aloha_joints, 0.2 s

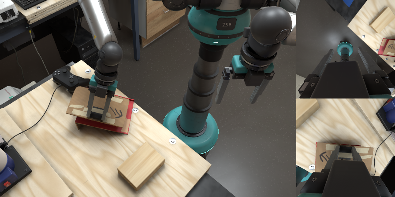R joints -4 111 -21 119 68 -53 46, 348 -454 92, 32 -30 -90, -13 -95 27, 39. L joints 98 3 -69 70 91 -113 69, 424 -51 269, 0 0 -100, 0 -100 0, 80. Torso joints 354. Camera 808 -286 782, -60 1 -80, 2 100 0
[1.711, 0.056, -1.200, 1.227, 1.580, -1.973, 1.201, 1.00, -0.066, 1.929, -0.361, 2.079, 1.179, -0.919, 0.803, 0.49, 0.354]

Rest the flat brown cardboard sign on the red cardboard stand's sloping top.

[1.711, 0.057, -1.199, 1.228, 1.580, -1.974, 1.202, 1.00, -0.065, 1.913, -0.408, 2.076, 1.135, -0.889, 0.814, 0.37, 0.354]
